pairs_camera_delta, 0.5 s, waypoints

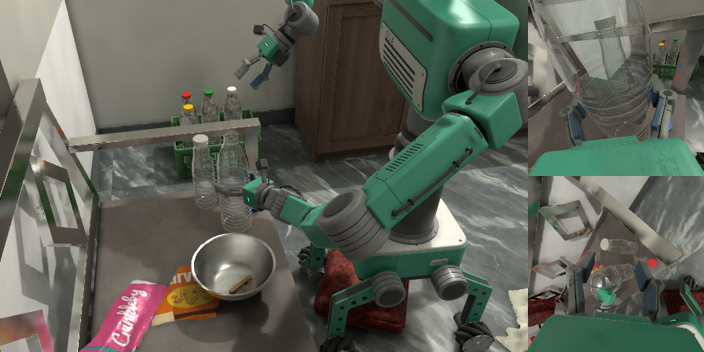R -47 -268 1369, -68 68 27, 56 24 80, 63. L -88 10 1347, -68 -30 66, 72 -42 55, 87. Camera 988, 0 -79 -61

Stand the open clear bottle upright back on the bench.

R: position x=+0 y=+0 z=+0 | L: position x=+1 y=+9 z=+6 rotation rx=-0.2 ry=+0.3 rz=-0.3 grip=+29
